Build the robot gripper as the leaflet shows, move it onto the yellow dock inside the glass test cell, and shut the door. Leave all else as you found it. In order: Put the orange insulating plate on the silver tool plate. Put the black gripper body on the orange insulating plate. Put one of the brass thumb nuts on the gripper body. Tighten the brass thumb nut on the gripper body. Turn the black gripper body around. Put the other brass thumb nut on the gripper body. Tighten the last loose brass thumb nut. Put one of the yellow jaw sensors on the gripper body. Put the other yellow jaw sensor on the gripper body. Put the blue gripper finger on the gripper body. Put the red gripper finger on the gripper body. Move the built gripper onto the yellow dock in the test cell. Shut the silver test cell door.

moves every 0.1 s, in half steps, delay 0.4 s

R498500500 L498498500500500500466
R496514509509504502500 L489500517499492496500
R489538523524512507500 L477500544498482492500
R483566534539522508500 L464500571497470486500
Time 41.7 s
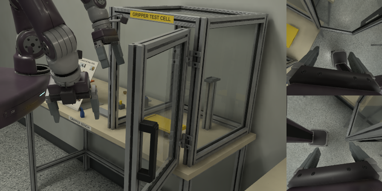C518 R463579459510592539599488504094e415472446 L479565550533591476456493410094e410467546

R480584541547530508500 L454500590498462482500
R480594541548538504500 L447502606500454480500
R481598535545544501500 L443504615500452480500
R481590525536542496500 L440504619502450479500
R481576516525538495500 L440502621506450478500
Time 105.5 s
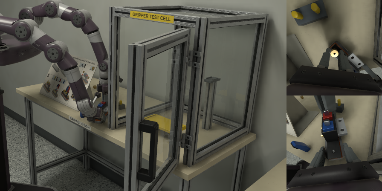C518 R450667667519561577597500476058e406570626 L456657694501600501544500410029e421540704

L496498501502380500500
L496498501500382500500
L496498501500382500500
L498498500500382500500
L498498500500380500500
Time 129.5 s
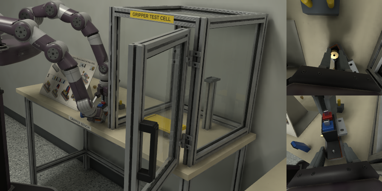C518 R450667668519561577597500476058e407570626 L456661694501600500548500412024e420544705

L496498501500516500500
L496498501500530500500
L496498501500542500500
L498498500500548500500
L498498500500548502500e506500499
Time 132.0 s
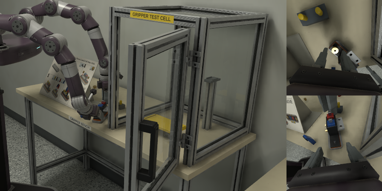C518 R446658655519561577597500476076e407559616 L456653695501600501550500414058e421536705

L498498500500440500500
L496498491500466500500
L491498479
L489498470
L490498465
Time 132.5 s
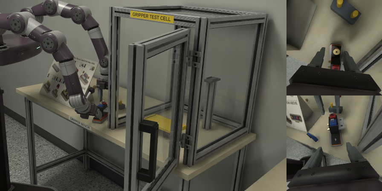C518 R445656652519561577597500476076e407557614 L456653695500600501596500471058e421536705

L490500461
L487500460
L488500462
L489502470
L491504477
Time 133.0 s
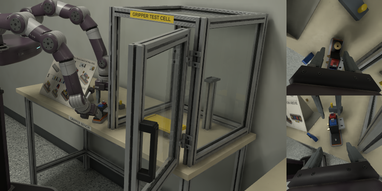C518 R445656652519561577597500476076e407557614 L455653687500600501597500477058e419537700

L495502485498500500460
L496500493498500500460
L498500498500500500460
L497500503500500500490
L497500503500500500490
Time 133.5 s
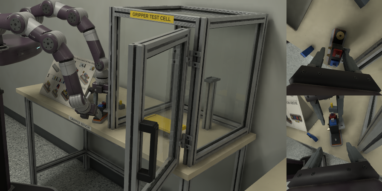C518 R445656652519561577597500476076e407557614 L453654679500600500597501476053e417538695

L497500503500500500490
hold
hold
hold
hold
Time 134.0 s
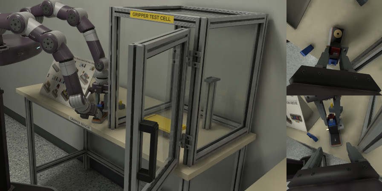C518 R445656652519561577597500476076e407557614 L453654679500600500597500476035e417538695

hold
hold
R497498503
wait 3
L499500504500486500500
L501500506500470500500
L504500507500454500500
L506498507500444500500
L506498507500434500500
